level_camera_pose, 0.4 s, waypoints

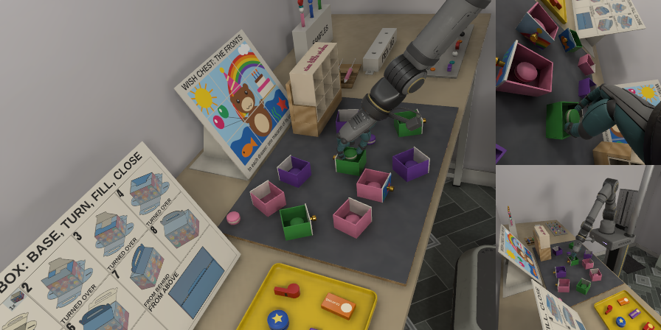R 118 625 799, -7 96 27, -97 0 -24, 15, tips 12 20 104, 12 59 105, 5 37 54. Base. Camera 677, -12 61 79, 98 19 0
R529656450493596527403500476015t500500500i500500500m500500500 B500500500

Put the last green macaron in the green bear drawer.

R529656450494596527403500477019t500497500i500503500
